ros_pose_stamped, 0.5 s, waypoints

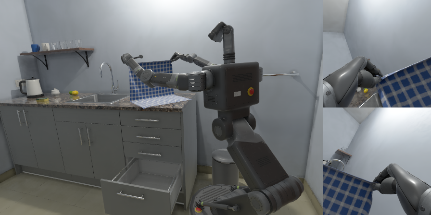R 811 -56 1246, 75 42 -50, 56 0 83, 0, tips 15 41 125, 20 53 126, 4 48 126, -12 47 122, -28 49 109. L 811 358 1248, 79 -28 -55, -58 -5 -81, 0, tips 14 -42 124, 23 -49 125, 5 -48 126, -13 -47 122, -28 -49 109. Camera -811 829 1250, 88 -41 -24, -43 -90 -6
right_pose: {position: {x: 0.8109, y: -0.0565, z: 1.2456}, orientation: {x: 0.537, y: 0.681, z: 0.460, w: 0.190}}
right_gripper: {position: 0.0000}
right_thumb: {thumb_x: 0.0152, thumb_y: 0.0413, thumb_z: 0.1254}
right_index: {index_x: 0.0203, index_y: 0.0531, index_z: 0.1264}
right_middle: {middle_x: 0.0041, middle_y: 0.0478, middle_z: 0.1257}
right_ring: {ring_x: -0.0124, ring_y: 0.0472, ring_z: 0.1220}
right_little: {little_x: -0.0279, little_y: 0.0489, little_z: 0.1092}
left_pose: {position: {x: 0.8110, y: 0.3576, z: 1.2480}, orientation: {x: -0.592, y: 0.651, z: -0.417, w: 0.226}}
left_gripper: {position: 0.0000}
left_thumb: {thumb_x: 0.0143, thumb_y: -0.0420, thumb_z: 0.1241}
left_index: {index_x: 0.0230, index_y: -0.0494, index_z: 0.1254}
left_middle: {middle_x: 0.0049, middle_y: -0.0478, middle_z: 0.1260}
left_ring: {ring_x: -0.0127, ring_y: -0.0469, ring_z: 0.1220}
left_little: {little_x: -0.0280, little_y: -0.0488, little_z: 0.1095}

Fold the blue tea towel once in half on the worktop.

right_pose: {position: {x: 0.7953, y: -0.0547, z: 1.2256}, orientation: {x: 0.536, y: 0.681, z: 0.461, w: 0.191}}
right_thumb: {thumb_x: 0.0176, thumb_y: 0.0662, thumb_z: 0.1150}
right_index: {index_x: 0.0195, index_y: 0.0378, index_z: 0.1200}
right_middle: {middle_x: 0.0045, middle_y: 0.0411, middle_z: 0.1222}
right_little: {little_x: -0.0275, little_y: 0.0494, little_z: 0.1091}
left_pose: {position: {x: 0.7933, y: 0.3548, z: 1.2280}, orientation: {x: -0.578, y: 0.664, z: -0.431, w: 0.198}}
left_gripper: {position: 0.0003}
left_thumb: {thumb_x: 0.0176, thumb_y: -0.0635, thumb_z: 0.1147}
left_index: {index_x: 0.0200, index_y: -0.0382, index_z: 0.1206}
left_middle: {middle_x: 0.0046, middle_y: -0.0416, middle_z: 0.1224}
left_ring: {ring_x: -0.0127, ring_y: -0.0472, ring_z: 0.1220}
left_little: {little_x: -0.0279, little_y: -0.0493, little_z: 0.1095}
